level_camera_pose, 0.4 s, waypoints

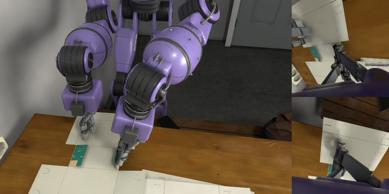R -173 608 563, 0 100 0, 99 0 -10, 0. L -68 587 461, -27 96 3, 96 27 -10, 0. Camera 618, 0 65 76, 100 1 0
R457652391500600500599500490000 L483647365473596503596527490000

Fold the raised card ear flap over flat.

R456653391501600500599499490000 L480648365
